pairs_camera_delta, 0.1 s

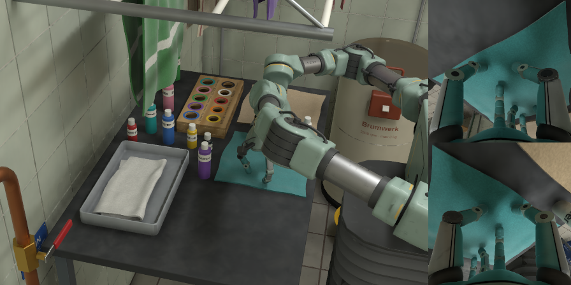R 169 -3 1764, -2 82 57, 97 16 -19, 49, tips 0 -32 147, 28 16 147, -29 16 147. L 129 79 1643, -2 82 58, -97 -16 18, 50, tips 0 33 146, 28 -16 147, -29 -16 146. Base. Camera 1027, 3 -82 -57

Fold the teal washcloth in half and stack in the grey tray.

R: position x=+0 y=+4 z=+2 grip=+1 thumb thumb_x=+0 thumb_y=+0 thumb_z=+0 index index_x=-1 index_y=+0 index_z=+0 middle middle_x=+1 middle_y=+0 middle_z=+0 | L: position x=-1 y=+4 z=+2 grip=+1 thumb thumb_x=+0 thumb_y=-1 thumb_z=+0 index index_x=+0 index_y=+0 index_z=+0 middle middle_x=+0 middle_y=+0 middle_z=+0 | base forward=+0 left=+0 turn_left=+0.0
